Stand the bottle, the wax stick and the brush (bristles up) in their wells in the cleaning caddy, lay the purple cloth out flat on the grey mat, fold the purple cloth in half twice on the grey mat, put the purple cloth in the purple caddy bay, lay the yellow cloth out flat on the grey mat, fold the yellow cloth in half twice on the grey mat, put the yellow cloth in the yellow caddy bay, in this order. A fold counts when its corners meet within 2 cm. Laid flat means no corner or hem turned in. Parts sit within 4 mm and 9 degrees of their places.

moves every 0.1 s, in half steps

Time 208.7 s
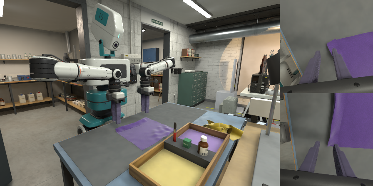C512 R468578429500600501556500417036e416502374 L510577469499600501556501417030e560496523

R512500492500534500494 L509500489500534500494
R512502492500532500500 L509502489500534500500
R512502492500532500494 L509502489500532500494
R512500492500534500500 L509500489498532499500
R512500492500534500494 L509500489498534499494
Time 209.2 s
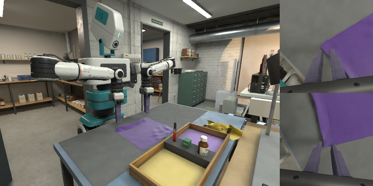C512 R471578426500600501527501404024e417502374 L512578466500600501527501404018e560496522

R512500492500534500500 L509498489500534500500
R512500492500532500494 L509500489500532500496
R512502492500532500500 L508502491500532500500
R510504490500534500496 L506504489500534500497
R509508492498534499500 L506506489500534500500e499500494
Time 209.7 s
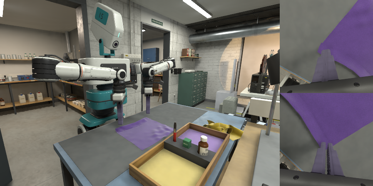C512 R474578424500600501498501400006e418502374 L514578463500600501498501400000e560498521

R511508493498534499497 L506510489500534500500
R511508493500534500500 L506510489500532500500
R511510493500532500500 L506510489500532500500
R509510495500532500500 L506508489500534500500
R509508495500534500500 L504508488500534500500
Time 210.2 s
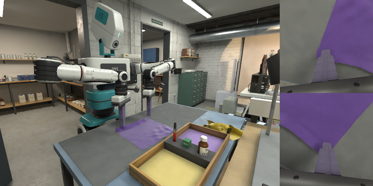C512 R477581422500600500466500406000e419504375 L516580460500600501466501406000e559499519

R509508492500534500500 L504508488499532502500
R509510492500532500500e504498501 L505510491497532500500
R509510495500532500500 L505510491498532499500
R509510495500530500500 L505510491500530500500
R507512495500524500500 L505512491500524500500
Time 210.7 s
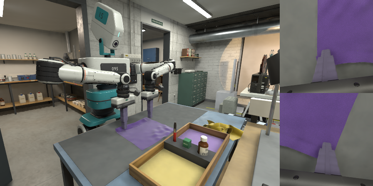C512 R480584420500600501436500423000e421505375 L517583457500600501436501423000e559501518

R505514497498514499500 L502514494500516500500
R501516498498508499500 L501516498500508500500
R500516500 L500516500
R500514500 L500514500
R500510500 L500510500
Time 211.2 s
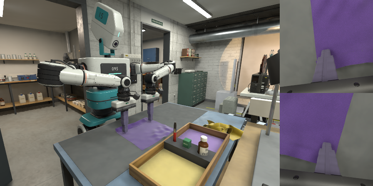C512 R481587420500600500430500429000e421507375 L518587456500600501431501428000e559503517

R500506500 L499506502
L499504502
hold
hold
hold
R497500503 L499500502
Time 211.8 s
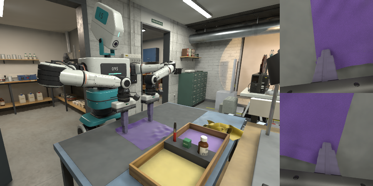C512 R481588419501600500430500428000e421507375 L517588456500600501431501428000e559504517

R495502506 L497500503
R491502508 L492502506
R488502511 L488502511
R486502514 L486500514
R486500514 L485500516
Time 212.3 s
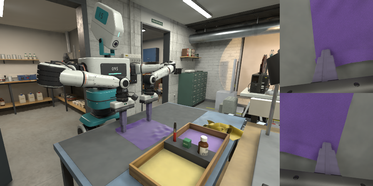C512 R478589422501600500430500428000e421508375 L515589459500600501431501428000e560504517

R486500514 L486500514
R485500516 L487500516
R483502515 L487500516
R483502515 L485500516
R484500513 L486500517
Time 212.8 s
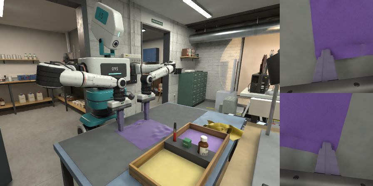C512 R474589426501600500430500428000e420508375 L512588463500600500431500428000e560504518

R486498514 L487500516
R486500514 L486500514
R485500516 L485500516
R483500515 L485500516
R484498513 L489500514
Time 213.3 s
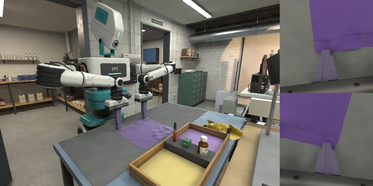C512 R469589430501600500430500428000e420508375 L507588467500600500431500428000e560505519

R491500508 L491500511
R496500505 L493502505
R497500503
L500500500
hold
hold
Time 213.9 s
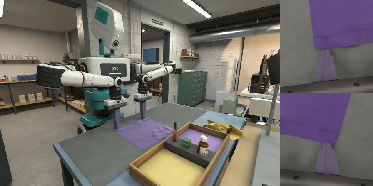C512 R468589432501600500430500428000e420508375 L506589469500600501431501428000e560505519

R501496498 L500494500
R503488497 L497488500
R509478492 L497480500
R516472487 L500474500
R529474474 L500478497
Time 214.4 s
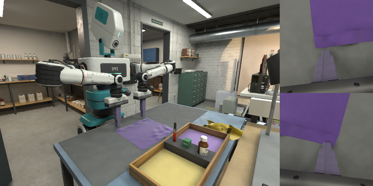C512 R470585430501600500430500428000e420506375 L506584469500600500431501428000e560503519

R543480463e500482500 L498484493
R555484455 L500490490e496486492
R562486450 L500494490
R563490448 L499496489
R563494448 L497496487
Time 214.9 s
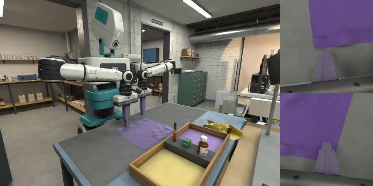C512 R485580418500600500430500428000e423503376 L505582466500600501431501428000e559500517

R568498457 L494498479
R574502472 L487500471
R578506489 L479504460
R583510503 L474506450
R585514507 L472506446
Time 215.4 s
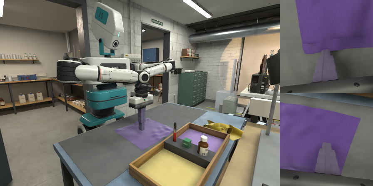C512 R503581411500600500430500428000e437505381 L502582459500600501431501428000e556501506

R583516506 L472506446
R576516505500500497500 L475510451
R563516505 L479512460
R542518506 L484514472
R522520505 L490514481
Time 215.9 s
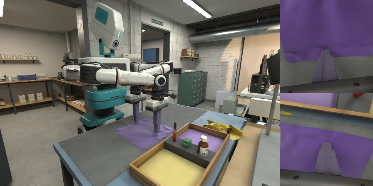C512 R523585413500600501430500428000e452509391 L495585445500600501431501428000e549504494

R510516503 L493512489
R503508503 L495508496
hold
L500500500
R500500500
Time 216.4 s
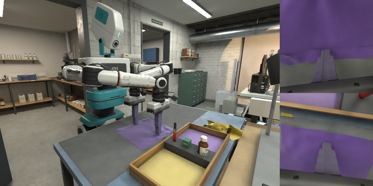C512 R525588413501600500430501428000e453510392 L494587444500600501431501428000e549505493

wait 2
R500502500
R500504500
R500506500
R500508500
R500508500
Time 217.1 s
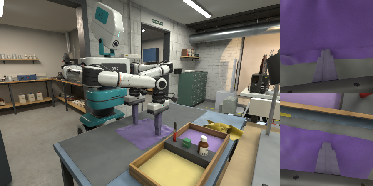C512 R525589413501600500430501428000e453511392 L494587444500600501431501428000e549505493

R500508500
R502506501
R500500500
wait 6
R500502500
R500506500
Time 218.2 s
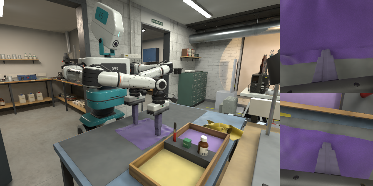C512 R525590413501600500430501428000e453511392 L494587444500600501431501428000e549505493

R500510500
hold
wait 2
L501502498
L501504498
L500506500
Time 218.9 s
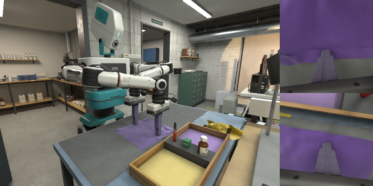C512 R525590413501600500430501428000e453511392 L494587444500600501431501428000e549505493

L500506500
L500508500
L501508498
L501508498
L501508498
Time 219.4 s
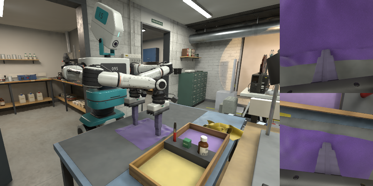C512 R525590413501600500430501428000e453511392 L493589444500600500431501428000e548506493

L500508500
L500500500
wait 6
L502502501
L499504502
L496504505
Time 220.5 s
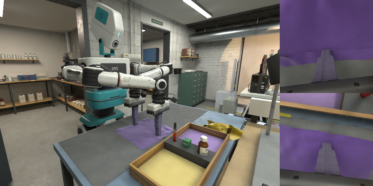C512 R525590413501600500430501428000e453511392 L493589444500600500431500428000e549506493

L494504508
L492504509
L490504510
L488502511
L490504512
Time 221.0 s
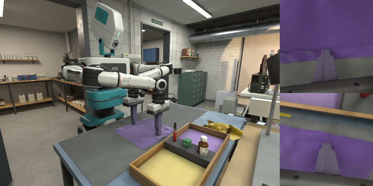C512 R525590413501600500430501428000e453511392 L491589446500600500431500428000e548506492

L491504511
L490502510
L488502511
L488504511
L490504510
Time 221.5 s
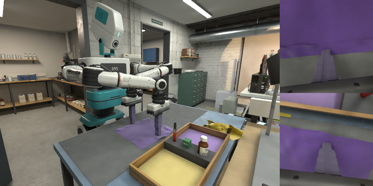C512 R525590413501600500430501428000e453511392 L489589448501600500431500428000e548507492

L488502511
L490502512
L491502511
L491502508
L491502508
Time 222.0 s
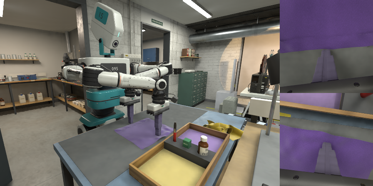C512 R525590413501600500430501428000e453511392 L486589451500600500431500428000e548507491

L491502508
L491502508
L492502509
L492502509
L491504508
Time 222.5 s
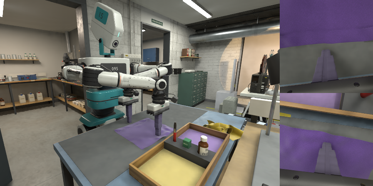C512 R525590413501600500430501428000e453511392 L483590454500600500431500428000e547507491

L491504508
L492502506
L495502506
hold
L499502502
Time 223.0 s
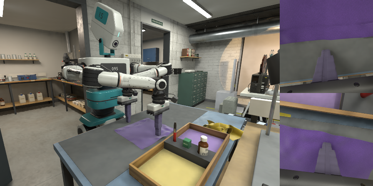C512 R525590413501600500430501428000e453511392 L482590455500600500431500428000e547507490

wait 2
R500502500500500500540 L500496500500500500540
R500494500500498500540 L503488500500498500540
R495484496500494500540 L511478499500494500540
R488474490500488500540 L523472500500488500540
R477476481500478500540 L540476504500478500540
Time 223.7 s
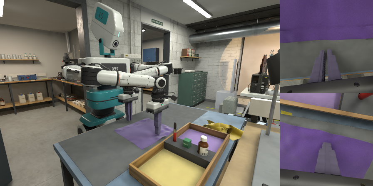C512 R523586412501600500434501425000e451509391 L484585456500600500434500424017e548505493

R469484475500470500540 L556482507500472500530
R464490471502468501540 L561488508500468500500
R463492470500466503540 L562490509500466500500
R466492469499466502525 L563488508500466500500
R467492471500466500500 L563488508500466500500
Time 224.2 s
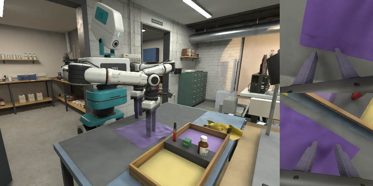C512 R514583404500600500460500408047e442507384 L501581458500600500460500408047e556503508

R466490469502466501500 L562488509501466498500
R464490471502466501500 L561488508501466498500
R467492474500466500500 L560490502501466498500e512490543
R472494477499468502500 L558494498500466500500
R480496484499468502500 L551498488500466500500
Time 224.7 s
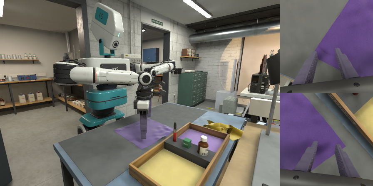C512 R506581398500600500489500401047e432507379 L516579459500600500489500401047e560501521

R488500490500466500500 L546502475501466498500
R492506491502466501500 L539506462501466498500
R495508493502466501500 L534508455500468500500
R497506495500466500500 L537508455500468500500e495500475
R495506496500468500500 L538506456498466499500
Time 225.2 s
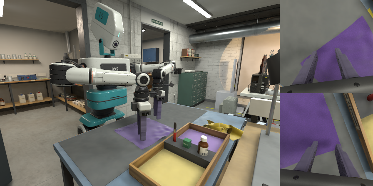C512 R503581395500600501521501402047e430507378 L528580450499600501521501402047e559502517

R495506496500468500500 L538506456498466499500
R495506496500466500500 L538508456500466500500
R495506493500466500500 L538506456500466500500
R495506493500466500500 L537506458498466499500
R495508496500468500500 L534508458498468499500
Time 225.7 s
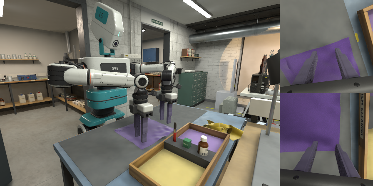C512 R501583393500600501551501414047e428508377 L538581438499600501552502415047e557504509

R497510497500472500500 L530510463498472499500
R498516496500482500500 L521516474500482497500e491502480
R498518499500490500500 L511520486500490497500
R498516499 L505516494
R500510500 L503512500
